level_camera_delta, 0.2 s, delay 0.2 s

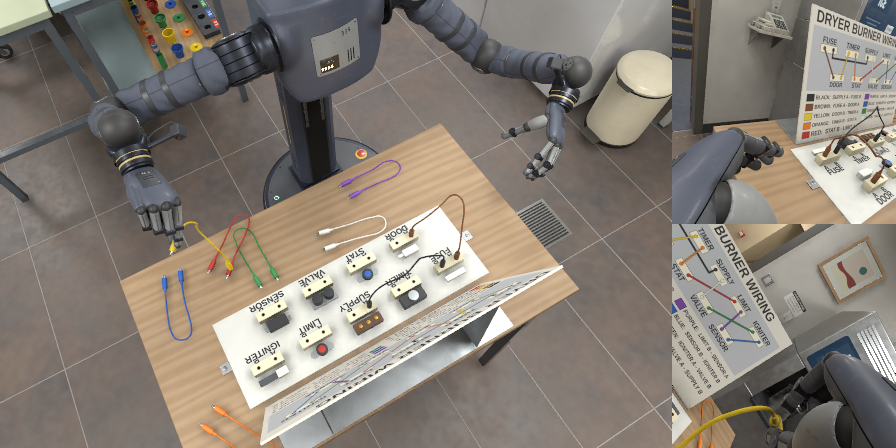R -332 828 405, 6 79 -61, 65 -50 -58, 1, tips 15 36 124, 16 57 126, 7 45 63, -10 43 56, -22 41 51. L 380 991 690, -76 59 -27, -27 9 96, 96, tips 15 12 123, 21 -106 124, 4 -106 125, -13 -107 122, -28 -104 102. Camera 1131, -4 89 46, 100 4 0

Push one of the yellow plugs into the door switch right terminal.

R543501506522514484499t501513496i502486495m500500500r500500500l501500501 L500500500
